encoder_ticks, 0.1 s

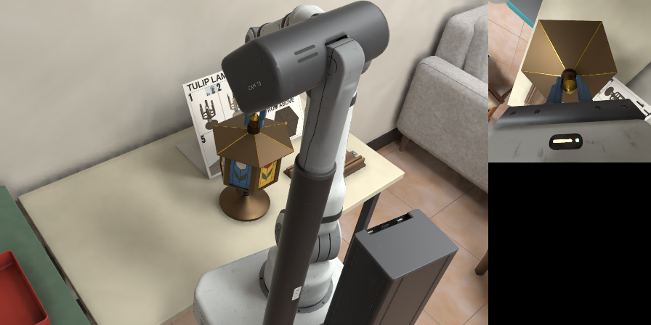R joints 12 2 122 0 56 31, 433 -82 1047, 0 0 -100, 68 73 0, 25. Torso joints 479. Base. Camera -428 477 1826, 63 -40 -67, -47 -88 8
2189,2073,3435,2047,2682,2399,25,479,0,0,2048

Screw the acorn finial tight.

2189,2070,3438,2047,2683,2671,22,479,0,0,2048
